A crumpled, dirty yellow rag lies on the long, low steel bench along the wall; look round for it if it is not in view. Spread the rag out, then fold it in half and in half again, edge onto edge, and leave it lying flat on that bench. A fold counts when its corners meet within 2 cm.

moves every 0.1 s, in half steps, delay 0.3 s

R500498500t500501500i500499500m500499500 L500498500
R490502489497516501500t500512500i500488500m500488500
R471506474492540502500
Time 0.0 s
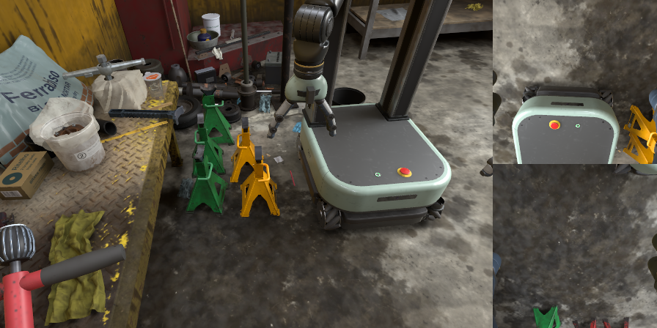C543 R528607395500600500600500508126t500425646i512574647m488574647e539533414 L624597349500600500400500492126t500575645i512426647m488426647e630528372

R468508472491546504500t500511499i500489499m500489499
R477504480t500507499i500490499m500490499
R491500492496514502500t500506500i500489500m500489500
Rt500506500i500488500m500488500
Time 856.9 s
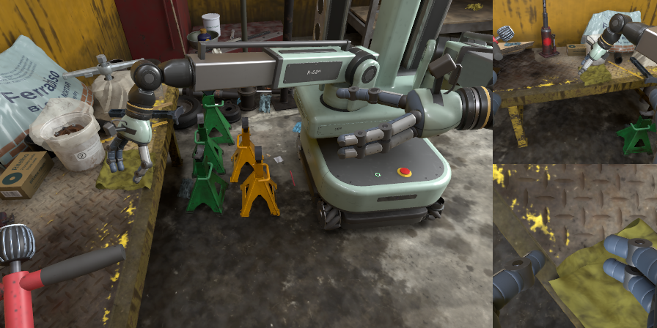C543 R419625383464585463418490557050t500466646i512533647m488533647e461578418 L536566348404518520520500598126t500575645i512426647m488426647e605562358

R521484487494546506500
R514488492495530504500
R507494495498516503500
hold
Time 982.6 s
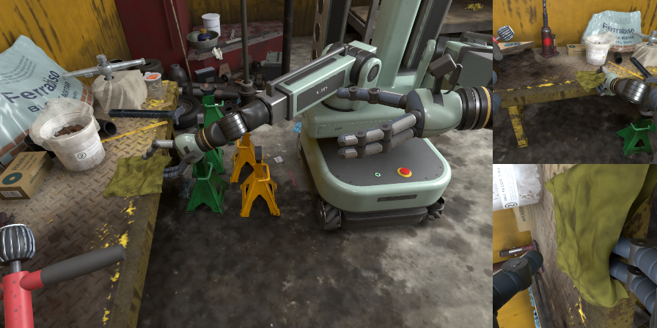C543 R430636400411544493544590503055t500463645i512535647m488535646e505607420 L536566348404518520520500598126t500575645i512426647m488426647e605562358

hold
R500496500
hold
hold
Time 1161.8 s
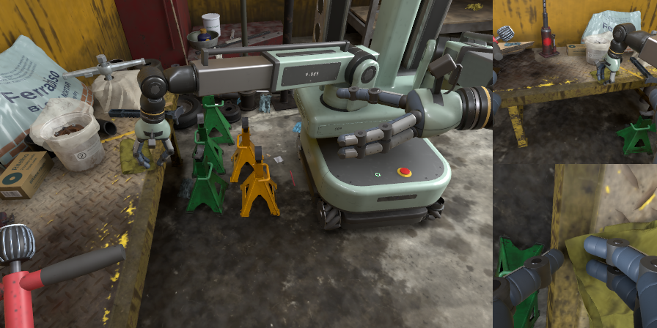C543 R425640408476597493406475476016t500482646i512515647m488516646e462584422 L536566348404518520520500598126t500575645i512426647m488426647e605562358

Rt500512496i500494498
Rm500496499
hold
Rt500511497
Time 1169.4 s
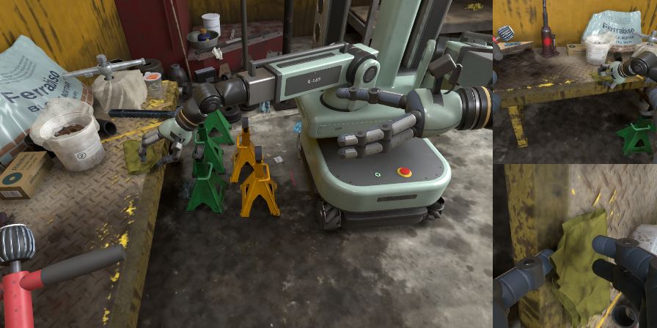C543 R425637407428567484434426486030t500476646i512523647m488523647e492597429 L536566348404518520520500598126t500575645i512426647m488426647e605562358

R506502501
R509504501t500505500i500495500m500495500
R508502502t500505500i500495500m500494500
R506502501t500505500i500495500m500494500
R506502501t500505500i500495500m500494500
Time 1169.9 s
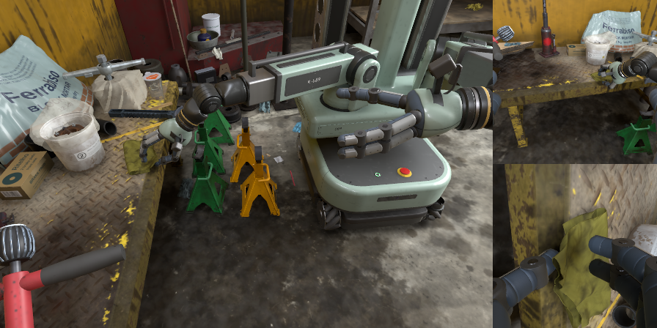C543 R426637407428567484434426486022t500480645i512519647m488519647e492597429 L536566348404518520520500598126t500575645i512426647m488426647e605562358

R506502501t500505500i500495500m500494500
R506502501t500505500i500495500m500494500
R506502501t500505500i500495500m500494500
R506502501t500505500i500495500m500494500
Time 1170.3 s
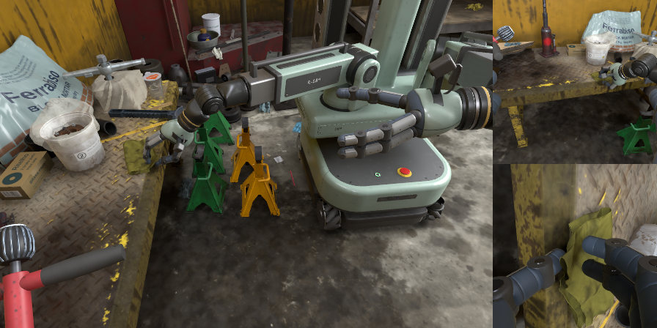C543 R427638408428567484434426486011t500485645i512514647m488513647e493598430 L536566348404518520520500598126t500575645i512426647m488426647e605562358

Rt500505500i500495500m500494500
Rt500505500i500495500m500494500
Rt500505500i500495500m500494499
Rt500506500i500494500
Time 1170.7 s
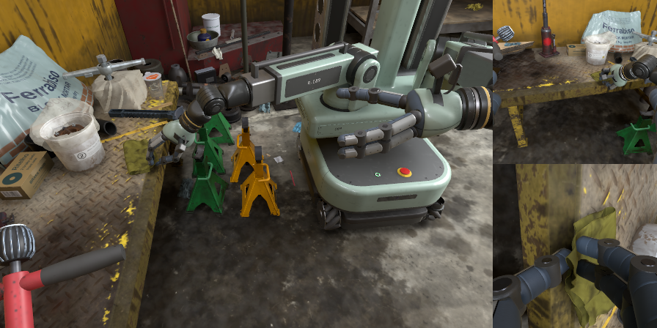C543 R428639408428567484434426486000t500491646i512508647m488506647e494598430 L536566348404518520520500598126t500575645i512426647m488426647e605562358

Rt500504498i500497499
Rt500509496i500493497m500490496
Rt500514493i500489494m500487494
Rt500516493i500488495m500486494
hold
Rt500515493
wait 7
R499488502499498506500
R496480502497496512500
R493472505497494517500
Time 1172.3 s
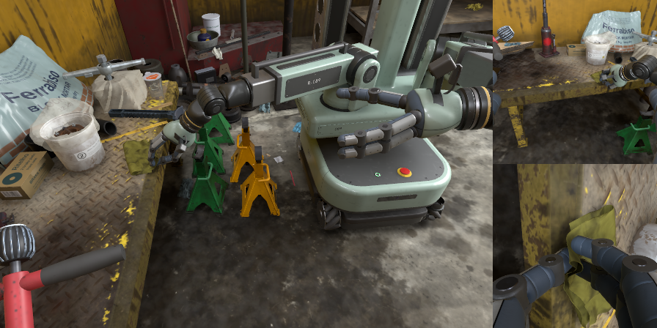C543 R428639408428567484434426486000t500493647i512505648m488505648e494599430 L536566348404518520520500598126t500575645i512426647m488426647e605562358

R488468505496494519500
R485466505494496518500
R482466503494498518500
R478468501496500514500
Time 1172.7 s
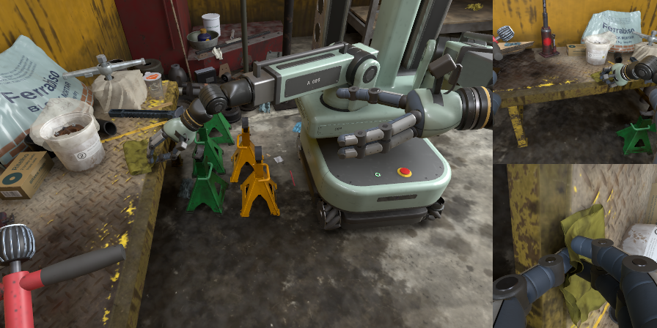C543 R427636408424562481440422485000t500493647i512505648m488505648e495599431 L536566348404518520520500598126t500575645i512426647m488426647e605562358

R474474501498500511500
R472480500
R473486498
hold
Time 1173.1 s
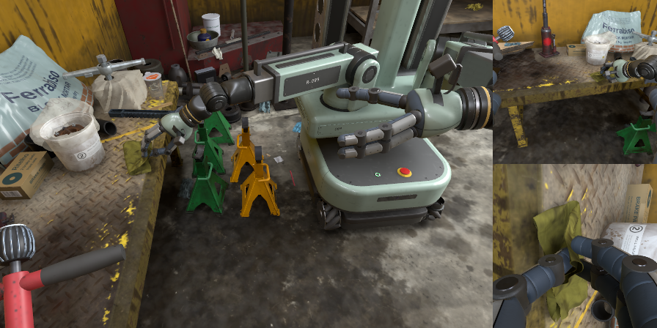C543 R423631409419555479447416486000t500493647i512505648m488505648e496598433 L536566348404518520520500598126t500575645i512426647m488426647e605562358

hold
R498496499
hold
hold
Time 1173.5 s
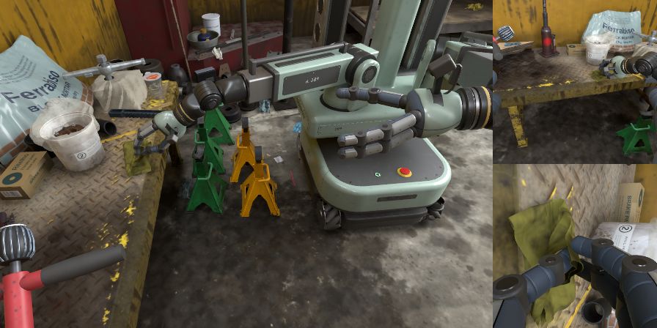C543 R419629409418553478448415486000t500493647i512505648m488505648e492597433 L536566348404518520520500598126t500575645i512426647m488426647e605562358

hold
R501492503
R500486504
R499482506
R497482505
R497482505
R498482503
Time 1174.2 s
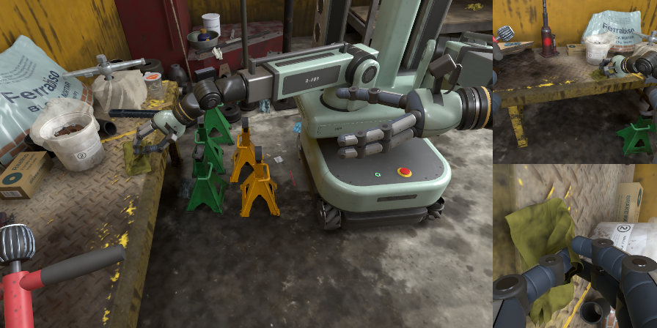C543 R419628409418553478449415487000t500493647i512505648m488505648e492597433 L536566348404518520520500598126t500575645i512426647m488426647e605562358

R498484503
hold
hold
R502498501
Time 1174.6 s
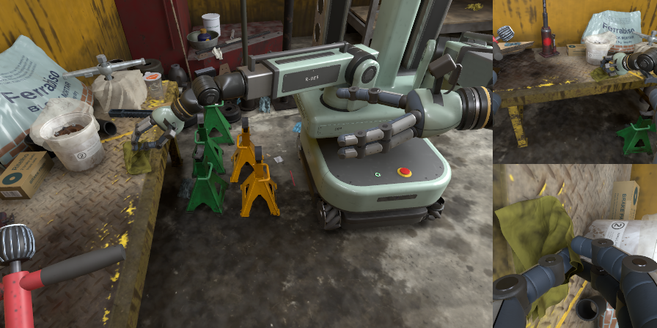C543 R418625410418553478448415487000t500493647i512505648m488505648e491595434 L536566348404518520520500598126t500575645i512426647m488426647e605562358

hold
hold
hold
hold
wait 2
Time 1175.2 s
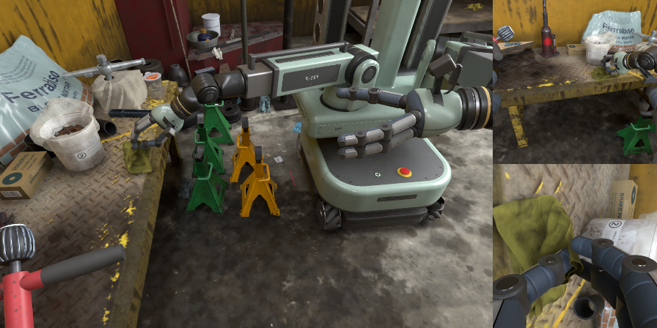C543 R418625410418553478449415487000t500493647i512505648m488505648e491594434 L536566348404518520520500598126t500575645i512426647m488426647e605562358

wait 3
R500506496
R501516491499500497500
R502526489500500496500
R502528489
R502528489503500495500
R503528490501500494500
R503524490502500492500
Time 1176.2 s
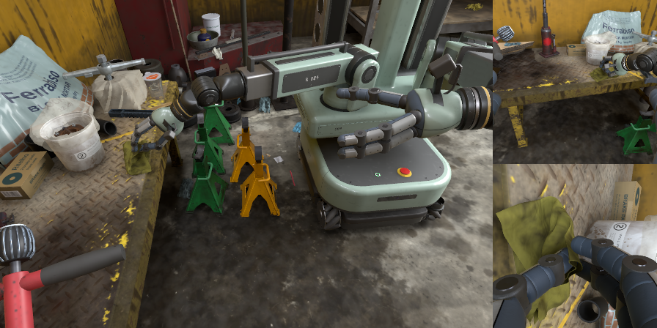C543 R418627409419554478447416487000t500493647i512505648m488505648e491596433 L536566348404518520520500598126t500575645i512426647m488426647e605562358

R504522493502500492500
R503514495
hold
hold
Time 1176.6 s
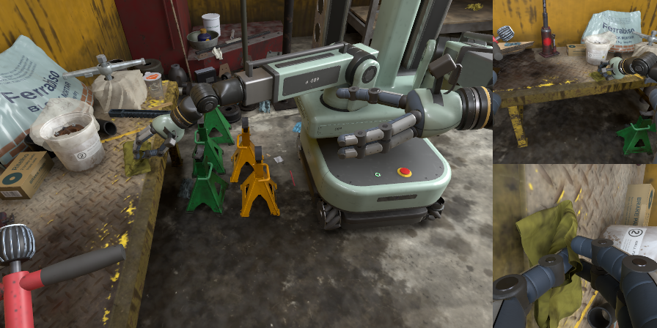C543 R419632407421557479445418486000t500493647i512505648m488505648e490598431 L536566348404518520520500598126t500575645i512426647m488426647e605562358

hold
hold
R500500496500500496500
R500502493502500492500
R499506490504500486500
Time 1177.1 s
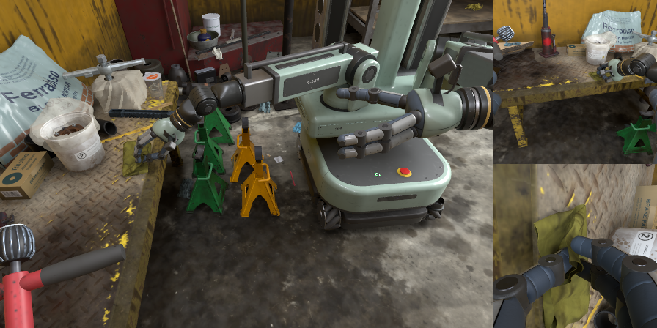C543 R419634407422559480443419485000t500493647i512505648m488505648e489599430 L536566348404518520520500598126t500575645i512426647m488426647e605562358

R500510488504500481500
R500512488505500480500
R499510490506500478500
R498510492505500480500
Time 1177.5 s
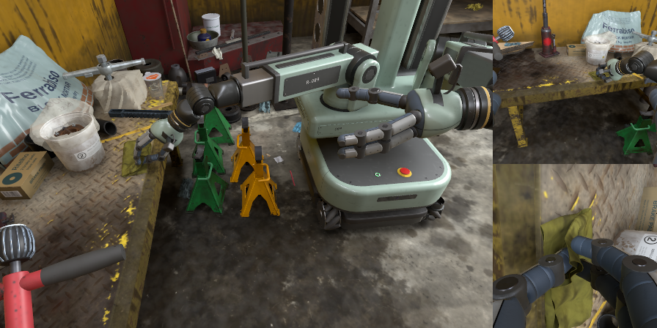C543 R419636406425563480439423484000t500493647i512505648m488505648e487598429 L536566348404518520520500598126t500575645i512426647m488426647e605562358

R499508495505500484500
hold
hold
hold
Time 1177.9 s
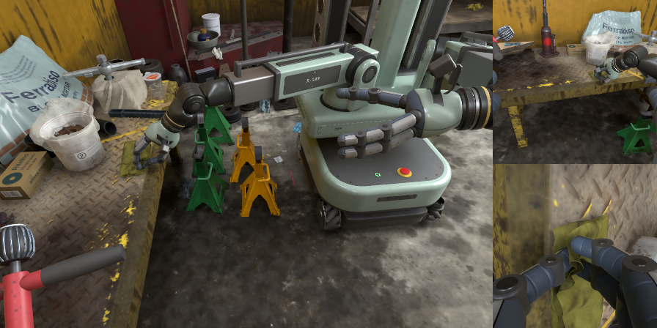C543 R419638404433572482430431482000t500493647i512505648m488505648e482595426 L536566348404518520520500598126t500575645i512426647m488426647e605562358

hold
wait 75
R498502499504500486500
R496500500507500472500
R492500498509500461500
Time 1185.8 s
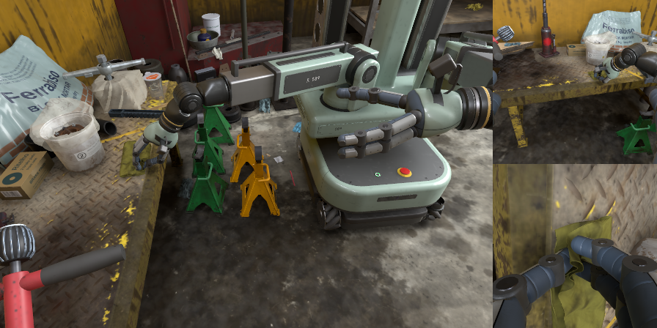C543 R419638404435574483428433481000t500493647i512505648m488505648e481595426 L536566348404518520520500598126t500575645i512426647m488426647e605562358

R490500497512500456500
R490500497513500454500
R490502497514500453500
R490502497511502453500
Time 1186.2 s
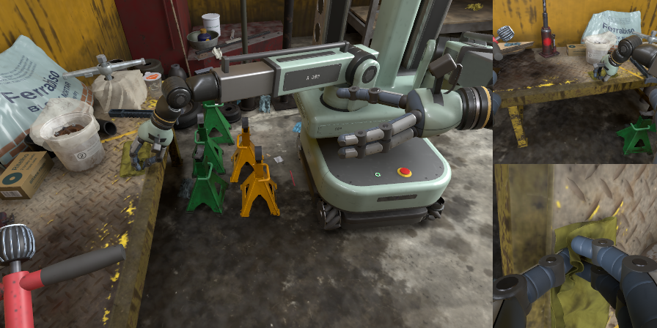C543 R418638404447584486419445479000t500493647i512505648m488505648e474591424 L536566348404518520520500598126t500575645i512426647m488426647e605562358

R492502498509502457500
R493502500500502461500
R494502503488500465500
R494500503478500471500
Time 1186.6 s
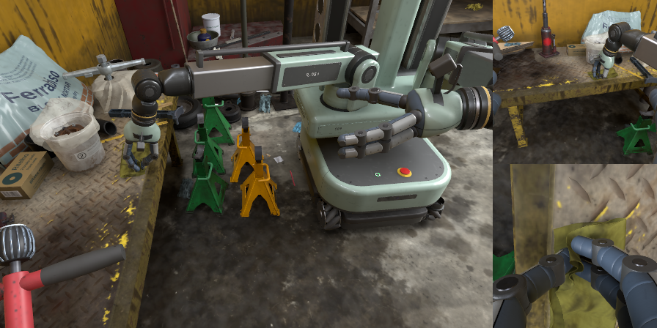C543 R417638403470595492408470477000t500493647i512505648m488505648e459584419 L536566348404518520520500598126t500575645i512426647m488426647e605562358

R495498504475498476500
R497500505480498483500m500487494
hold
hold
